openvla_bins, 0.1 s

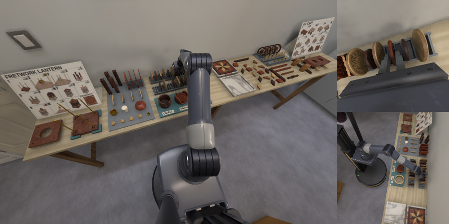R 75 -359 956, -17 3 98, 95 -27 17, 17. Base. Head -12 57. Camera 1486, 0 -54 -84

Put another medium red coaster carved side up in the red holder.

128 128 128 128 128 128 0 128 128 128 128 128
